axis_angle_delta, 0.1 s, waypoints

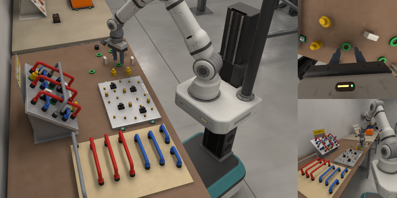R 250 -484 27, 0 1 -100, 17 -98 -1, 44. Base. Camera 1025 783 978, -47 -60 -64, -79 62 0

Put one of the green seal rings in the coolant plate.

position: 0.1 0.2 -0.6; rotation: -1.00 0.07 0.03 0.2; gripper: 4.5
base: 0.0 0.0 0.0
